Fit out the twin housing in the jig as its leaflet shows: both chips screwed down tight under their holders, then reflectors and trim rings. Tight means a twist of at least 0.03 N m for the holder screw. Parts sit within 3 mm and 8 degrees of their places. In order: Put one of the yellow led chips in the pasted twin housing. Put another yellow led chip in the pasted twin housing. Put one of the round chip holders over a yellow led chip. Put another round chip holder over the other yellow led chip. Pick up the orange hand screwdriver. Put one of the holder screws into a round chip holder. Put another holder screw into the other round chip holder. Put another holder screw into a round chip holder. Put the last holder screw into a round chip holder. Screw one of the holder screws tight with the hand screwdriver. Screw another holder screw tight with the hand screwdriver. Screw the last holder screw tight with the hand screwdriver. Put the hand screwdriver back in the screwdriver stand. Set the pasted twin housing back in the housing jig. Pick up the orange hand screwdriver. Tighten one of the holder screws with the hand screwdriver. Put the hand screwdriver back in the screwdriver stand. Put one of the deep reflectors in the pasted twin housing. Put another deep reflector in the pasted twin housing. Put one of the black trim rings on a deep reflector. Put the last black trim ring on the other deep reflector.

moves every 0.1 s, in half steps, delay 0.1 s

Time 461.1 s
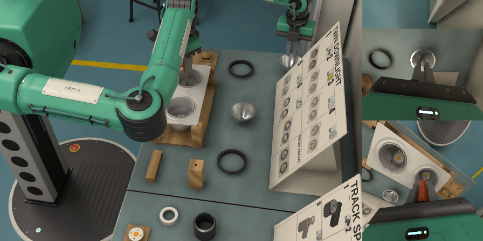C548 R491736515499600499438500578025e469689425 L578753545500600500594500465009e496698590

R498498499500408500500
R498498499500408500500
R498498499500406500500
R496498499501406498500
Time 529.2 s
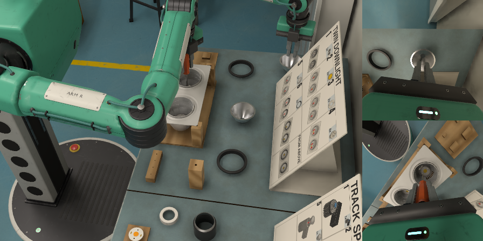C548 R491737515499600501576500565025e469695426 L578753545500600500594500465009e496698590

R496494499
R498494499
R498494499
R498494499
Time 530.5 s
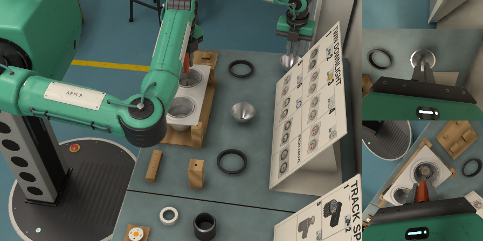C548 R491736515499600501574500567025e469694426 L577753545500600500594500465009e496698590

R498498499500422500500
R498498499500414500500
R497498497500414500500
R497498497500412500500
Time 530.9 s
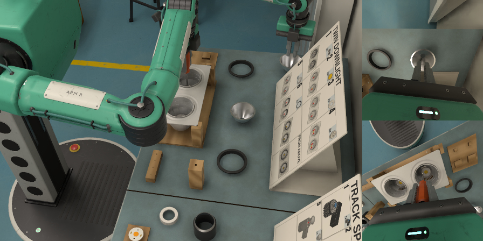C548 R491736515499600500534500594025e469694426 L577753545500600500594500465009e496698590

R498498499500414500500
R498498499500414500500
R496498499501414498500
R496498499501412498500
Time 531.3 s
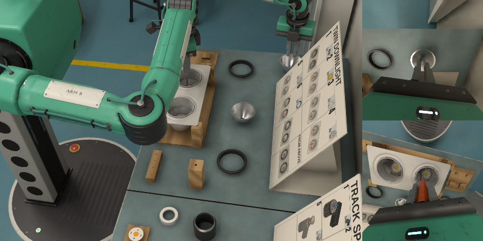C548 R491736515499600499471500596025e469693426 L577753545500600500594500465009e496698590

R498498499500412500500
R498498499500412500500
R498498499500412500500
R499498497500412500500
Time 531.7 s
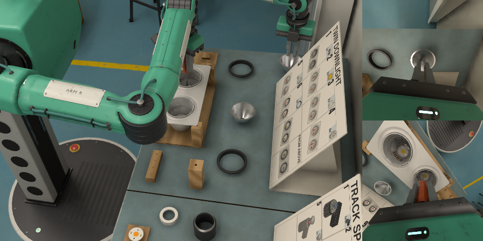C548 R491736515499600499420500559025e469692426 L577753545500600500594500465009e496698590

R499498497500414500500
R498498499500414500500
R498498499500412500500
R498498499500412500500
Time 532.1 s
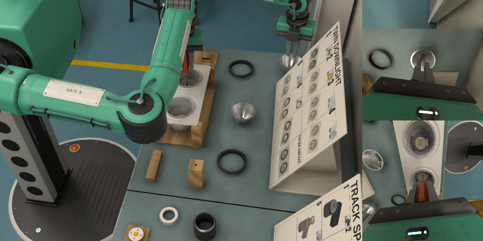C548 R492736515500600499400500499025e469692426 L577753545500600500594500465009e496698590

R498498499500414500500
R496498499501414498500
R496498499501432498500
R497498497500466500500
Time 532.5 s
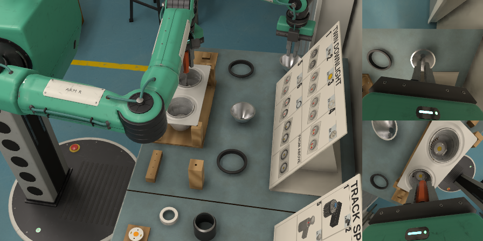C548 R492736515501600499420501439025e469691426 L578753545500600500594500465009e496698590

hold
R498498499
hold
hold
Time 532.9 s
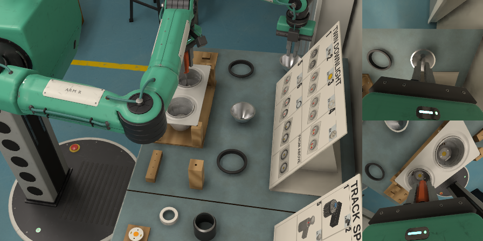C548 R492736515501600499430501428025e469691426 L578753545500600500594500465009e496698590

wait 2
R498502499
R498504499
R498504499
R496502499
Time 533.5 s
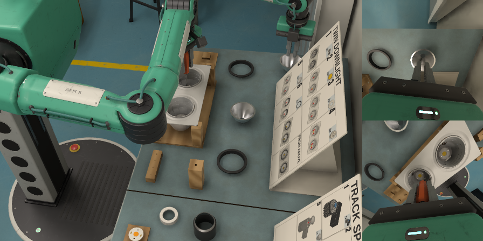C548 R492737515501600499430500428025e469691426 L578753545500600500594500465009e496698590

R496502499
R498504499
R498504499
hold
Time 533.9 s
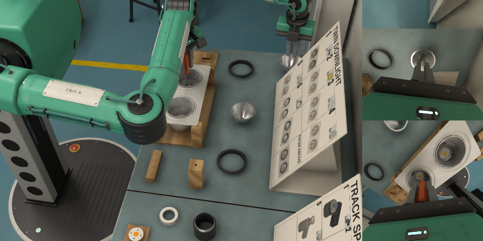C548 R491737515501600499430500428025e469692426 L577753545500600500594500465009e496698590

hold
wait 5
R498506499
R498506499500512500500
R498506499500532500500
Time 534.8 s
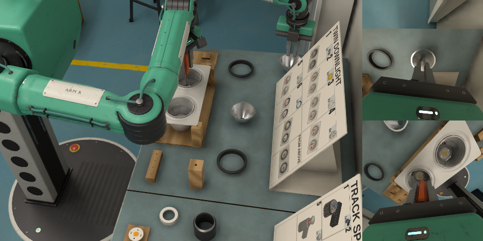C548 R491737515501600499430500428025e469692426 L577753545500600500594500465009e496698590

R498506499500548500500
R496506499500554500500
R496506499500556500500
R496506499500556500500
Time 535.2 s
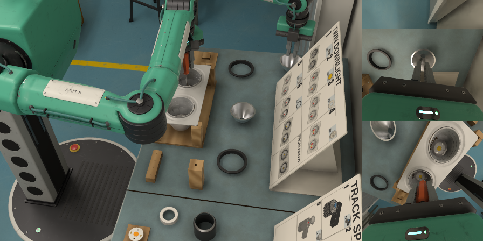C548 R492737515501600499412501452025e469692426 L577753545500600500594500465009e496698590

R497506497502556501500
R497506497502556501500
R496506499500548500500
R498506499499534502500
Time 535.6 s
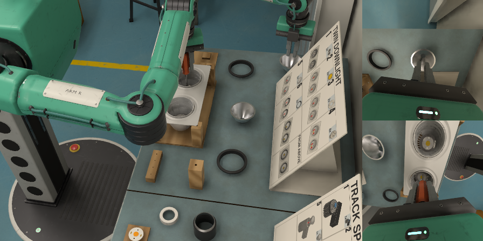C548 R491737515501600499401501490025e469692426 L577753545500600500594500465009e496698590

R498506499499524502500
R496508499500520500500
R496508499500518500500
R496506499500518500500
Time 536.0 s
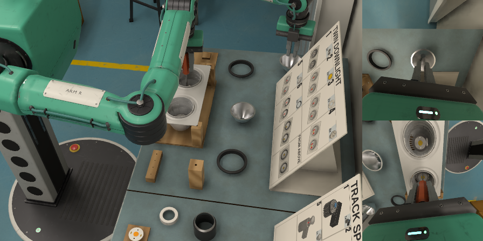C548 R491737515501600499400501510025e469693426 L577753545500600500594500465009e496698590

R498506499499520502500
R498506499499520502500
R496506499500518500500
R498508499500518500500
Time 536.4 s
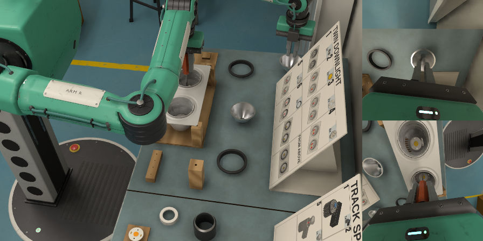C548 R491737515500600499403500523025e469693426 L577753545500600500594500465009e496698590

R498506499500518500500
R496506499500520500500
R498506499500528500500
R499508497501542503500
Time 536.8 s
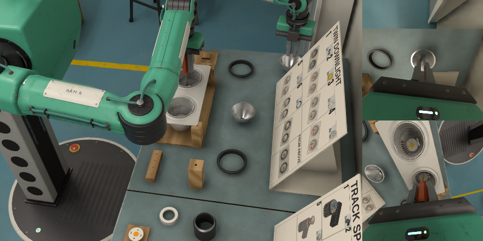C548 R491737515501600499407501536025e469693426 L577753545500600500594500465009e496698590

R498506499500552500500
R498506499500554500500
R498508499500556500500
R498506499500556500500
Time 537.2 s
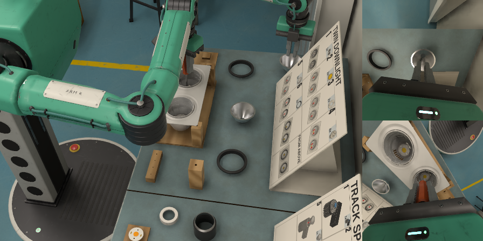C548 R491737515500600499424500565025e469693426 L577753545500600500594500465009e496698590

R498504499500556500500
R498506499500556500500
R498506499500546500500
R498506499500532500500
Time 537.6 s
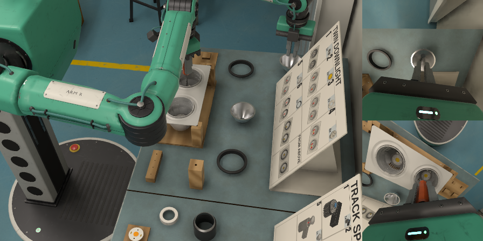C548 R491737515499600499455500589025e469694426 L577753545500600500594500465009e496698590

R496506499500524500500
R498506499500520500500
R496506499500518500500
R496506499500518500500
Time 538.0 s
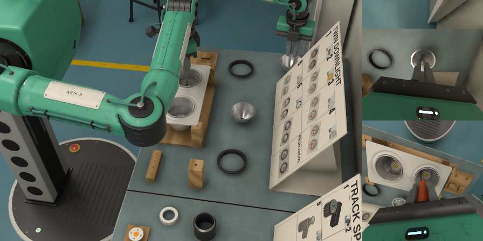C548 R491737515499600500473500596025e469694426 L577753545500600500594500465009e496698590

R496506499500520500500
R498506499499520502500
R498506499499518502500
R496506499500518500500
